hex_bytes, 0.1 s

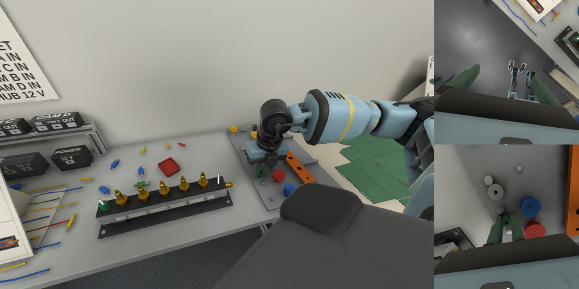R 140 421 359, -1 100 0, 99 1 17, 17. L -400 153 -59, 0 100 0, 77 0 64, 110. Base. Head -40 40. Camera 444, 0 64 77, 100 0 0

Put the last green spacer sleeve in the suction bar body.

8017F97A0800800800EB1800800800800800800000800800800800800
